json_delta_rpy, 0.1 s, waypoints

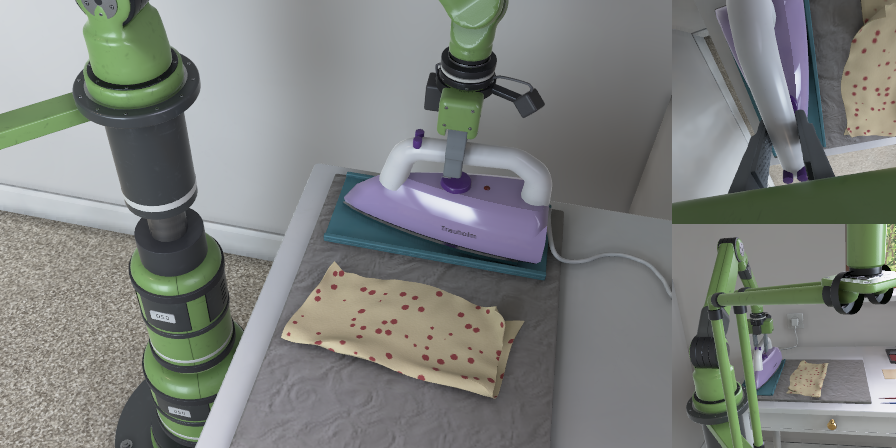R 314 307 123, 0 0 -100, 71 -70 -1, 29. Camera 890 -212 769, -61 36 -70, 51 86 0

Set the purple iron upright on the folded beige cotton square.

{"arm": {"position": {"x": 2.5, "y": -5.5, "z": 38.1}, "rotation": {"roll": 0.1, "pitch": 0.1, "yaw": -0.5}, "grip": 0.00}}
